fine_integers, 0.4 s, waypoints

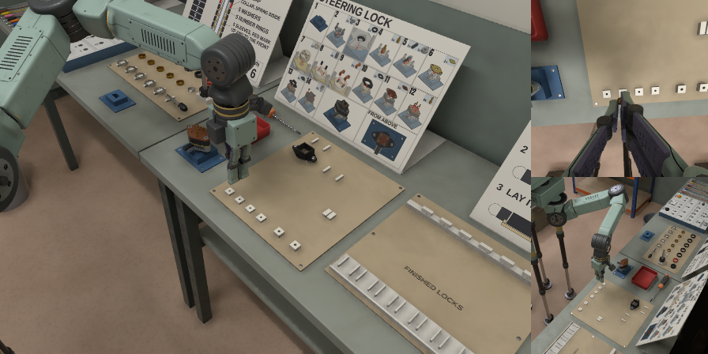R 614 -192 79, 0 -1 -100, -19 -98 1, 3. Base. Camera 154 -679 682, 55 49 -68, 66 -75 0
61428,-19162,7873,31189,-2951,51,275,0,0,0

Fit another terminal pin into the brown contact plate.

64182,-4991,11841,31350,-2637,-27,2,-12,-6,-1
